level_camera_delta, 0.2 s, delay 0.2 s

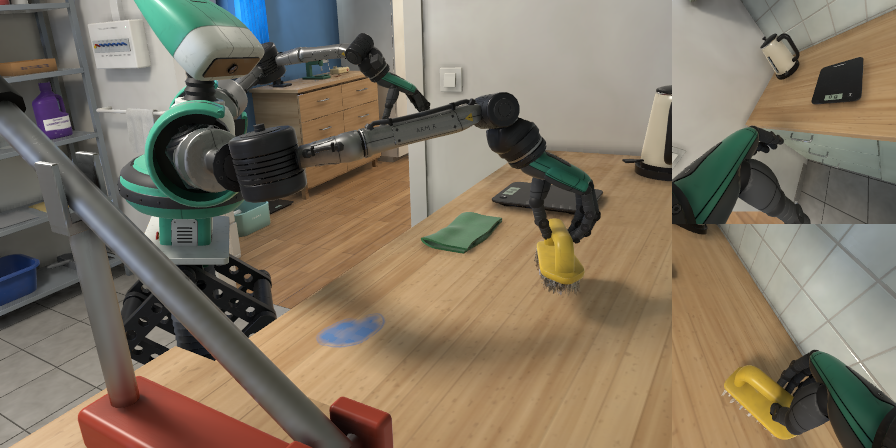R 321 344 847, 1 100 0, 100 -1 -8, 22, tips 16 28 124, 21 66 125, 4 64 125, -13 62 122, -28 62 109. L 159 284 1529, 1 100 0, -99 1 -17, 96, tips 15 12 123, 21 -106 124, 4 -106 125, -13 -107 122, -28 -104 102. Camera 464, -3 34 94, 100 8 0

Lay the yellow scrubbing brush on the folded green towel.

R474486594500517501485t500510498i500494499m500496499r500498500l500500500 L500500500
